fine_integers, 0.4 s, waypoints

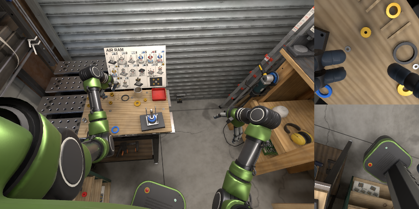R 500 -224 181, 0 0 -100, -71 -70 0, 126, tips 0 -75 146, 12 74 147, -12 74 147. L 557 478 137, -1 13 -99, 91 -42 -6, 47, tips 0 33 129, 12 -31 131, -12 -31 131. Base. Camera 102 21 859, 53 16 -83, 29 -96 0
50019,-22384,18106,28994,-12079,-10,12610,0,-7487,14558,1152,7369,14672,-1151,7368,14672,55657,47754,13730,-25513,-16247,-960,4672,0,3265,12924,1151,-3137,13120,-1152,-3098,13087,0,0,0

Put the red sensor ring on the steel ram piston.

50042,-22331,18107,28986,-12076,-29,12610,0,-7483,14560,1152,7360,14675,-1152,7360,14675,58241,61611,6562,-22145,-19502,-1002,4649,0,3233,12999,1152,-3149,13114,-1151,-3054,13083,-10,-1,1
